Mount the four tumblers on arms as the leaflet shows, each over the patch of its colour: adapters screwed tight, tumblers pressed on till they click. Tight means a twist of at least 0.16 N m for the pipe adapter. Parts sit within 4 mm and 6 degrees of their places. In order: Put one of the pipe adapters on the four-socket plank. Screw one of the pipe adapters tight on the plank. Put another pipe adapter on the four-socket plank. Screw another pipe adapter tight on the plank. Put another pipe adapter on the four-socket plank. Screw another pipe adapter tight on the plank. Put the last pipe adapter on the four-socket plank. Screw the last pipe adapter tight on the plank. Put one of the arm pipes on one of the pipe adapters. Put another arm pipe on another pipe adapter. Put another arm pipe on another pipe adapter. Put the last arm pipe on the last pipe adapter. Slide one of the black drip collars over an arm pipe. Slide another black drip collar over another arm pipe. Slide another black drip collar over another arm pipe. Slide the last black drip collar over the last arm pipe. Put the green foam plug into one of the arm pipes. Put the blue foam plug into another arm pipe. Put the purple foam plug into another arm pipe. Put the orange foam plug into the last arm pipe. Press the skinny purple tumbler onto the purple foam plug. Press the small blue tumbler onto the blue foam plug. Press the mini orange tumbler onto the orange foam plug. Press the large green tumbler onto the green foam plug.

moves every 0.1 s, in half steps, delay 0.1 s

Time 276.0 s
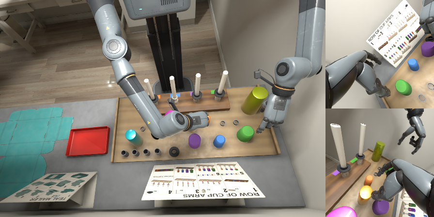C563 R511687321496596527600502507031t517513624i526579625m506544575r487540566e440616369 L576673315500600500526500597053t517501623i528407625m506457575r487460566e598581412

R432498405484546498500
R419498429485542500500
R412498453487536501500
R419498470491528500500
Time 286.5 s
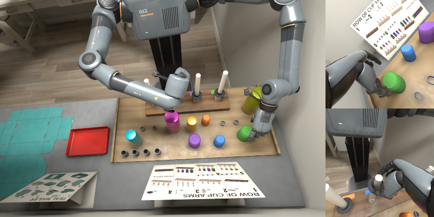C563 R489673366461589521557505582015t517525624i525567625m506545564r486543556e417625362 L575703315500600500526500597053t517501623i528407625m506457575r487460566e598611412

R494558502495500489500
R494560502
R500562500
R504562498
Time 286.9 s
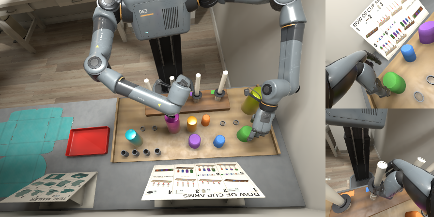C563 R489686367462590520557505582015t517525624i525567625m506545564r486543556e417630363 L575703315500600500526500597053t517501623i528407625m506457575r487460566e598611412

R502558499
R500550500
R498540501
R498532501
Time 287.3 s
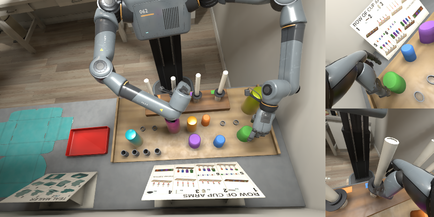C563 R490699366462590520557505582015t517525624i525567625m506545564r486543556e418636364 L576704315500600500526500597053t517501623i528407625m506457575r487460566e598611412

R500526500
R502520499
hold
Rt501513497i499488496
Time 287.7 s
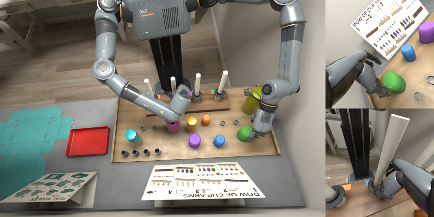C563 R489704367462590520557505582015t517525624i525567625m506545564r486543556e420638364 L576704315500600500526500597053t517501623i528407625m506457575r487460566e598611412

hold
hold
hold
hold
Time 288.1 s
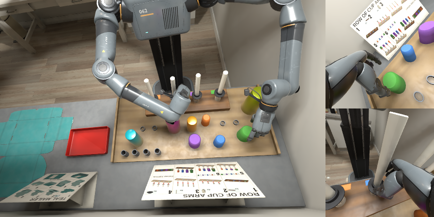C563 R489704367462590520557506582015t517525624i525567625m506545564r486543556e420638364 L575703315500600500526500597053t517501623i528407625m506457575r487460566e598611412

Lt500501500i500498500m500500504
Lt500505500i501494500m500495521
Lt500509499i501491499m500473541
Lt500510498i501491499m500448542
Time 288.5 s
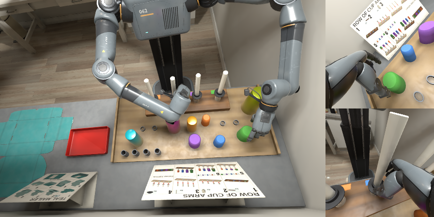C563 R489704367462590520557506582015t517525624i525567625m506545564r486543556e420638364 L575703315500600500526500597059t517505623i528402625m506455590r487460566e598611412

Li501493499m500448525
Lm500464506
Lm500483500
hold
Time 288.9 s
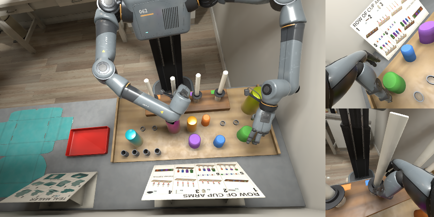C563 R489704367462590520557506582015t517525624i525567625m506545564r486543556e420638364 L575703315500600500526500597096t517512622i529395624m506398625r487460566e598611412

hold
hold
Rt500510498i499491498 L498512505t500491502i500503501m500502500
Rt500504499i500496499 L496526511t500488502i499508501m500507500
R502500499t500499500i500501500 L496540511i499510501m500511500
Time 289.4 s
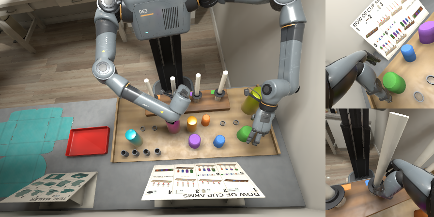C563 R489704367462590520557506582015t517525624i525567625m506545564r486543556e420638364 L575704315500600500526500597096t517511622i529396624m506394625r487460566e598611412

Rt500499500i500501500 L497546508t500494501i500499500m500501500
Rt500498500i500502500 L499546503t500499500i500496498m500501500
Rt500498500i500502500 L500540500i500500499m500504500
Rt500495500i501505500m500500501r500499501 L500530500497500499500i500503500m500504500
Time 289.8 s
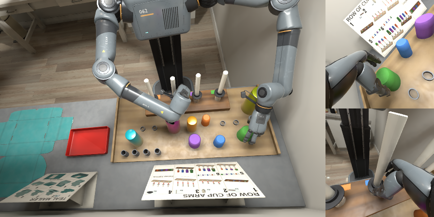C563 R490704367462590520557506582018t517523624i526569625m506545564r486543556e420638364 L575713317500600501526499597084t517501624i528400625m506400625r487460566e598616411

Rt500490500i501509500m500499505r500499505 L500522500i500499499m500503500
Rt500492500m500500506r500499505 L500510500i500496498
Rm500500506r500499505 Li500496498
Rm500500506r500499505 Li500496498
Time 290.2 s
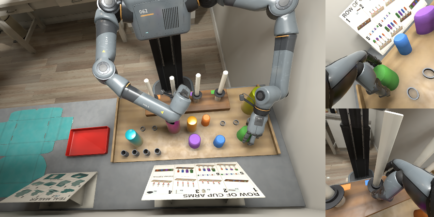C563 R490704367462590520557506582030t517514624i526577625m506544568r487542560e420638364 L575718317500600499526500597079t517501624i528407627m506404625r487460566e597620410

Ri500501500r500499505 Lt500497501i501492498m500501500
Rm500499503 Lt500498500i501493498m500502500
Rt500501500 Lt500493500i500500498m500507500
Rm500500501 Lt500490500i499507499m500512500
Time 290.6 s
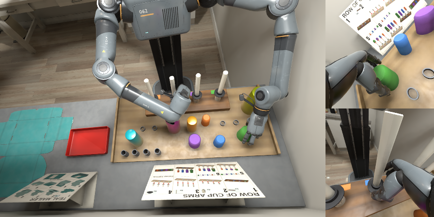C563 R490704366462590520557506582032t517513624i526579625m506544574r487541566e420638364 L575718317500600499526500597079t517499624i528402626m506405625r487460566e597620410

Lt500490500m500512500
Lt500490500i499507499m500512500
Lt500503500i499509500m500500499
Li499510500
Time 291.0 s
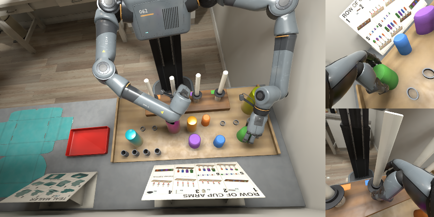C563 R490704366462590520557506582031t517514624i526579625m506544575r487541566e420638364 L575718317500600499526500597060t517491624i527411625m506417625r487460566e597620410

Li499511500
L498502501t500495500i500499500m500503500
Lt501480498i500502499m500509499r500500498
Lt502468496i499508499m500514498r500500497
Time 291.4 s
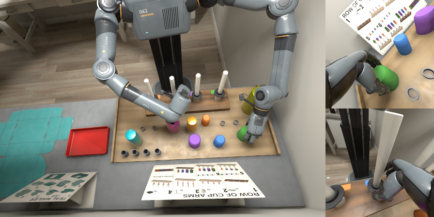C563 R490704367462590520557506582031t517514624i526579625m506544575r487541566e420638364 L575718317500600499526501597060t516495624i527419625m506417624r487460566e597620410

Lt503468495i499514498m500514497r500500497
Lt503468494i499518498m500518496r500500497
Lr500500497
Lm500518496r500500497
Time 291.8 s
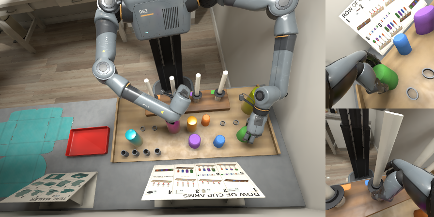C563 R490704367462590520557506582031t517514624i526579625m506544575r487541566e420638364 L574718317500600499526500597055t516490624i527417625m506418624r487460563e597620410

R500496500 L500496500r500500497
R507482495 L500482500
R516462491 L500462500500502500500t503467494r500499498
R524440490 L500436500500508500500
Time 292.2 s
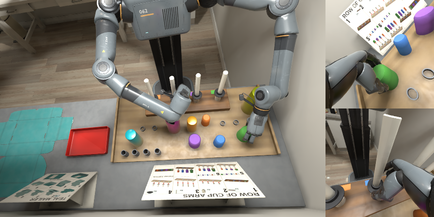C563 R490703366462590520557506582031t517514624i526579625m506544575r487541566e420638364 L574717317500600500526500597055t516490624i527418625m506419624r487460559e598619410

R528422488500502500500 L501418502502514499500
R523402488498508494500 L500400500502522499500i499516498r500499498
R512392493494514492500 L498390501500528500500
R495386493493520490500 L497380503500534500500
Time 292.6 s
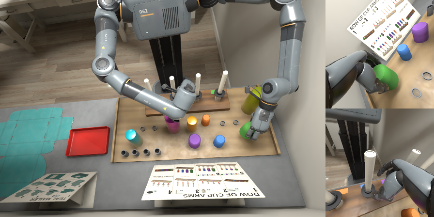C563 R496687363464591520559505581031t517514624i526579625m506544575r487541566e422631362 L575701317501600500536500593055t516490624i527418625m506419624r487459558e599611415

R479386496493522488500 L491382510502536499500
R462388493492524486500 L481384521501538502500
R450394489490526487500 L472392536501540502500
R436402484488528488500 L461402552502542499500
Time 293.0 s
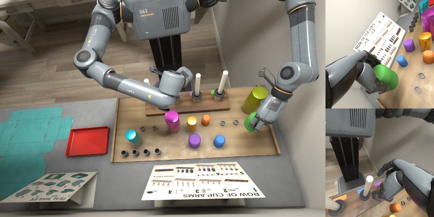C563 R493662361476595519572504570031t517514624i526579625m506544575r487541566e409620363 L573676319500600500558500581055t516490624i527418625m506419624r487458556e601605421

R427410482488528488500 L452414565502542499500
R418420481489528490500 L446428576503540501500
R411424480489528490500 L440438583503540501500
R407428477487528490500 L436448589503540501500
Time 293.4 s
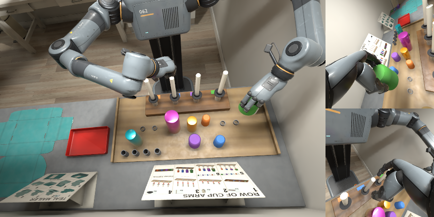C563 R478643357489598514585503553031t517514624i526579625m506544575r487541566e388612371 L563657332501600500580500560055t516490624i527418625m506419624r487458556e602600429

R409434476487526490500 L436456589500536500500
R416440478488522492500 L440460583500532500500
R424446481489518496500 L446464576503528501500
R438456483493514499500 L455472563503522501500
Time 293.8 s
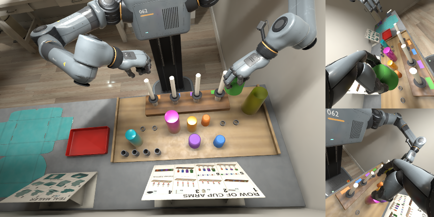C563 R459628352498600505594500535031t517514624i526579625m506544575r487541566e371606385 L550647350501600499593500537055t516490624i527418625m506419624r487458556e602596438

R450464485495512498500 L464480548503516501500
R462474488497508499500 L478498529
R474482491497504499500 L490514513503504501500
R487490495 L497516503
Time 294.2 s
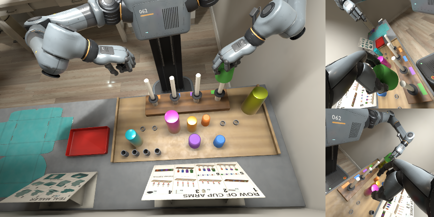C563 R447620349500600501597500526031t517514624i526579625m506544575r487541566e365603393 L542643361501600500597499526055t516490624i527418625m506419624r487458556e602595443

L500506500
hold
hold
L507500510498500501500
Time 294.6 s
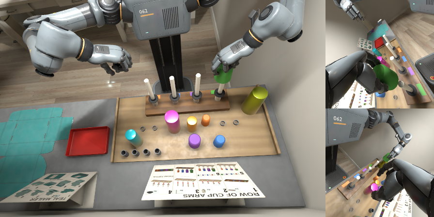C563 R446619348501600500597499526031t517514624i526579625m506544575r487541566e365602394 L542645361500600501597500525055t516490624i527418625m506419624r487458556e602595443

L513500520
L519502529498500501500
L521504532498500501500
L518506527
